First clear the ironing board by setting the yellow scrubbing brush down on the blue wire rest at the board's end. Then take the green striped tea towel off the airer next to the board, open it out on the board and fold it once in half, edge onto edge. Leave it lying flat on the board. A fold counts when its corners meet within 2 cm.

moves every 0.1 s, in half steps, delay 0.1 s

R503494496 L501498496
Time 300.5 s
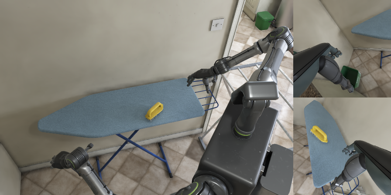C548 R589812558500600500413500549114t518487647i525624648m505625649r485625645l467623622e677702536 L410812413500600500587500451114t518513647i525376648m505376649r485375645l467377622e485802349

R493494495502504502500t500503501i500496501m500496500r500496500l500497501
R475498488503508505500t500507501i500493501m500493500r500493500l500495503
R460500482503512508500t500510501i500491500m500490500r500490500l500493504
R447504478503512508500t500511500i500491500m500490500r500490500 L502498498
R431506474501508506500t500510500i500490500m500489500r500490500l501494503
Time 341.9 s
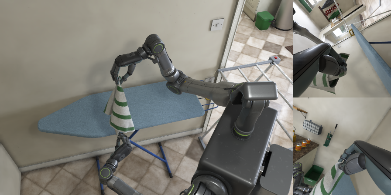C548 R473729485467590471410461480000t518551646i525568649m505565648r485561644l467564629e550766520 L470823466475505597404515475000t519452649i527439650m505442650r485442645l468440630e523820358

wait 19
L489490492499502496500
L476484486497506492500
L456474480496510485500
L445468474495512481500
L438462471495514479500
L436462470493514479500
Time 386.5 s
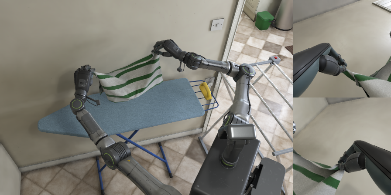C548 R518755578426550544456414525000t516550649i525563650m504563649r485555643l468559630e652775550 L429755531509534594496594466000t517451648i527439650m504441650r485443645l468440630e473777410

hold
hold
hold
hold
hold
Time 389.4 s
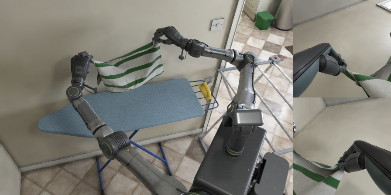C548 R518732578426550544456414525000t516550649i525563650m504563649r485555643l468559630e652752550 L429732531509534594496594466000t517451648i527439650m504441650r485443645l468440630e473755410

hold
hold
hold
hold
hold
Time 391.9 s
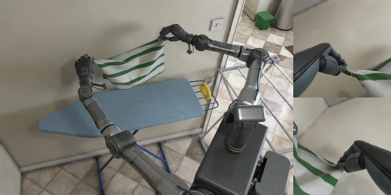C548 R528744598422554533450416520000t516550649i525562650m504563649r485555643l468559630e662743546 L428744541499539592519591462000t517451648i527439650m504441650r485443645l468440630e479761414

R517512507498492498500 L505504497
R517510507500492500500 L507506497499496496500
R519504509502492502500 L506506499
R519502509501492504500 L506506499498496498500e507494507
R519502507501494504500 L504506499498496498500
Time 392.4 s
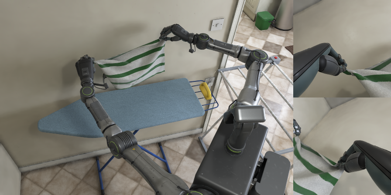C548 R530747601421554528449416518000t516550649i525562650m504563649r485555643l468559630e662746546 L428746543498540592522590462000t517451648i527439650m504441650r485443645l468440630e480762415

R519504509502492502500 L504504499499494496500
R524514516502490502500 L506514501497494493500
R526518518500490502500 L506516503497492493500
R522516515 L506510503
R516508504500496500500 L507504497
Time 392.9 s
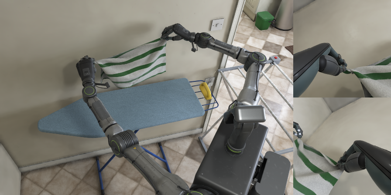C548 R532749605418552524449415514000t516550649i525562650m504563649r485555643l468559630e661750546 L428749545496541591527588461000t517451648i527439650m504441650r485443645l468440630e482762416

hold
hold
hold
hold
hold
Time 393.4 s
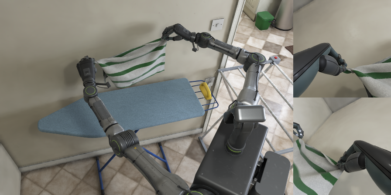C548 R533749606418553523449415513000t516550649i525562650m504563649r485555643l468559630e661751546 L428750545495542591527588461000t517451648i527440650m504441650r485443645l468440630e482763416

hold
hold
hold
hold
hold
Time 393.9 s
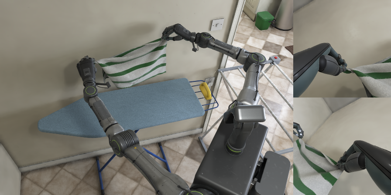C548 R533750606418553523449415513000t516550649i525562650m504563649r485555643l468559630e661751546 L428750545495542591527588461000t517451648i527440650m504441650r485443645l468440630e482763416

hold
hold
hold
hold
hold
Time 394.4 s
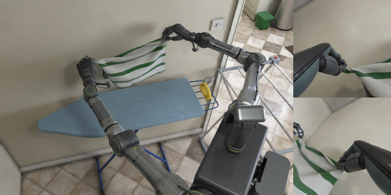C548 R533750606418553523449415513000t516550649i525562650m504563649r485555643l468559630e661751546 L428750545495542591527588461000t517451648i527440650m504441650r485443645l468440630e482763416

hold
hold
hold
hold
hold
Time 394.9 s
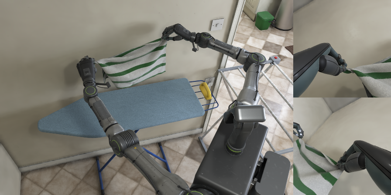C548 R533750606418553523449415513000t516550649i525562650m504563649r485555643l468559630e661751546 L428750545495542591527588461000t517451648i527440650m504441650r485443645l468440630e482763416

hold
hold
hold
hold
hold
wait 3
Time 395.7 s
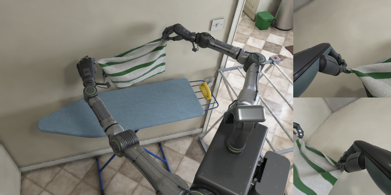C548 R533750606418553523449415513000t516550649i525562650m504563649r485555643l468559630e661751546 L428750545495542591527588461000t517451648i527440650m504441650r485443645l468440630e482763416

hold
hold
hold
hold
hold
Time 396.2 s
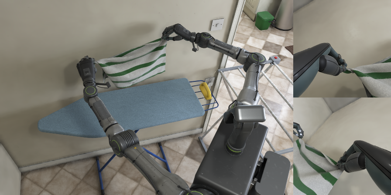C548 R533750606418553523449415513000t516550649i525562650m504563649r485555643l468559630e661751546 L428750545495542591527588461000t517451648i527440650m504441650r485443645l468440630e482763416

hold
hold
hold
hold
hold
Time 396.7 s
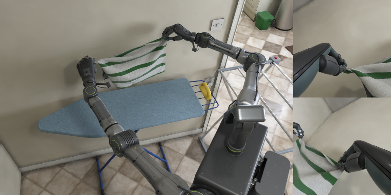C548 R533750606418553523449415513000t516550649i525562650m504563649r485555643l468559630e661751546 L428750545495542591527588461000t517451648i527440650m504441650r485443645l468440630e482763416

hold
R507500493 L505500491
R507522493501500504500 L505520491498498502500
R509548491503500507500 L508544489495498505500
R510582487 L510576485493500509500
R513604482501502506500 L513598482492502513500
R516614472 L516612472494506515500
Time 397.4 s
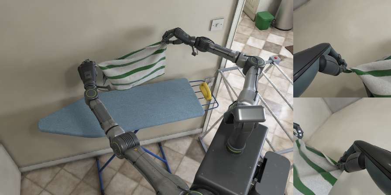C548 R533758606417550523451414512000t516550649i525562650m504563649r485556643l468559630e661757546 L428758545493544590525588459000t517451648i527440650m504441650r485443645l468440630e483766416

R524616463 L522614461498510516500
R531608450 L528610447500514516500
R537602437500500498500 L536604434502518514500
R545598426498500498500 L541598423504522513500
R549592416499500496500 L547596414504524513500
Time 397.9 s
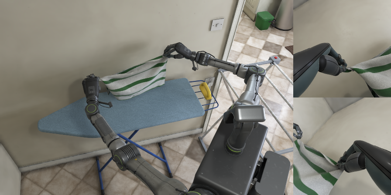C548 R537781599416549524453413513000t516550649i525562650m504563649r485556643l468559630e666771541 L433781537495545589512589456000t517451648i527439650m504441650r485443645l468440630e485783411

R553590411 L549592410505522511500
R554588407 L552592408505522511500
R554590407498502498500 L552592408503522508500
R552592404 L550594408501522508500
R552592404498504500500 L550596408499520508500
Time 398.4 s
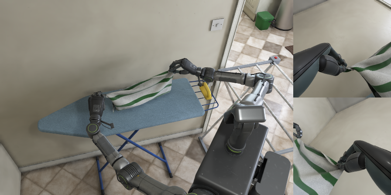C548 R547801582417550524452414515000t516550649i525562650m504563649r485556643l468559630e678776533 L442800521504543590499590457000t517451648i527439650m504441650r485443645l468440630e489806399

R552592404500506500500 L550596408499520508500
R552594404500508500500 L550596406499520508500
R552594404500508498500 L550596408497520508500
R550594404500508498500 L550596408497520508500
R550592406498508498500 L549596410497520508500
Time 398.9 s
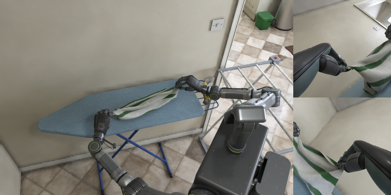C548 R559822562419551529453414517000t516550649i525562650m504563649r485556643l468559630e690794514 L454822501514544588487589457000t517451648i527439650m504441650r485443645l468440630e498824384

R550590408498510498500 L549594410497520508500
R547588410500512498500 L549590412497520508500
R547586412500512500500 L547586414499520508500
R545582414500512500500 L545582416501520508500
R545578416500512500500 L544580417501522508500
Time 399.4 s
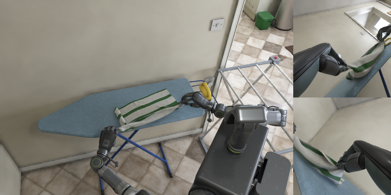C548 R568839547421551536454414521000t516550649i525562650m504563649r485556643l468559630e696807494 L463838486521546586478588458000t517451648i527439650m504441650r485443645l468440630e502832375

R542576419500512500500 L542576421501520508500
R539570427500512500500 L536572430501516506500
R531564438500510500500 L533564440499512504500
R525552451 L527550453500508502500
R517540464 L519538464
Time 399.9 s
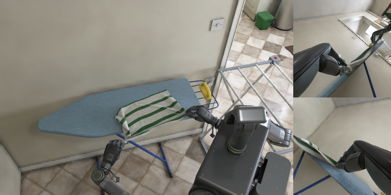C548 R576853533425550543457413525000t516550649i525562650m504563649r485556643l468559630e697820468 L470853472528547584469587462000t517451648i527439650m504441650r485443645l468440630e506838367

R511524477 L511522477
hold
hold
hold
hold
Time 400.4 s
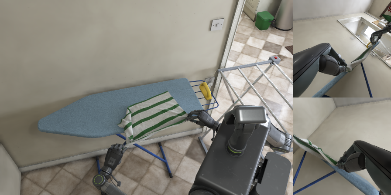C548 R577857529425550543457414525000t516550649i525562650m504563649r485556643l468559630e696822461 L472857469529547583469587462000t517451648i527439650m504441650r485443645l468440630e508840365

Rt503517494i500488496
Rt502512496i500491497m500497499r500501501
hold
R500498500t502513496 L498498500
Rt502515495i499491497r500499500 L498498502
R498498500t502516495i499490497 L498498502
R498498498500502500500t502517494i498489496m501496498
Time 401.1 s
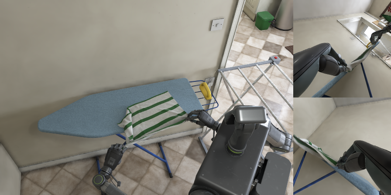C548 R577857530425550543456414525000t517549649i526562650m504562649r485556644l468559630e696822462 L472857469529547583469587462000t517451648i527439650m504441650r485443645l468440630e507839365

R500498498t502512496i498491497m501497499
Rt502509497i499492497m501498499r500501500
Rm500498499
R500498498 L500498498
Rt502512496
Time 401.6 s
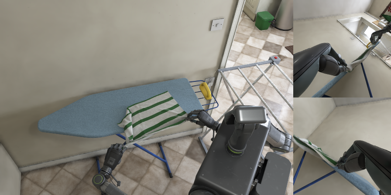C548 R577858530425551543456414526000t517548649i526561650m505562649r485557644l468559630e696822461 L472857469529547583469587462000t517451648i527439650m504441650r485443645l468440630e507839365

Rt502514496i498493498m500497499
Ri498492498
Rt502516495i499491497
hold
Rt503517494i499489496m501496498r500499500
Rt503518494i498489496
Rt503519493i498488496
Rt502516494i498489496
Rt502510497i499492498m500498499r500501500
hold
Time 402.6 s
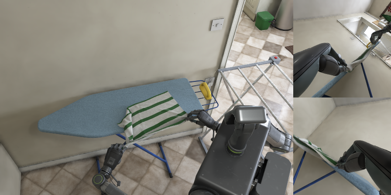C548 R577857530425551543456414526000t517549649i525562650m505562649r485556644l468559630e696822461 L472857469529547583469587462000t517451648i527440650m504441650r485443645l468440630e507839365

hold
Rt502511496
Rt502512496i499491497m500497498
Rt502513496i499490497
Rt502514495m500496498r500499500
Rt502515495i498489497
Rt503517494i498489496
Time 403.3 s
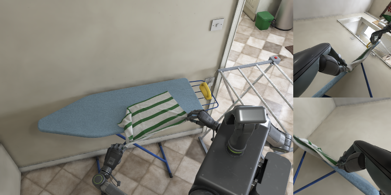C548 R577857530425551543456414526000t516550649i526562650m505563649r485556644l468559630e696822461 L472857469529547583469587462000t517451648i527440650m504441650r485443645l468440630e507839365

Rt503518494i498489496
Rt502512496i499492497m500497499
Rt502510497i500493498m500498499
hold
hold
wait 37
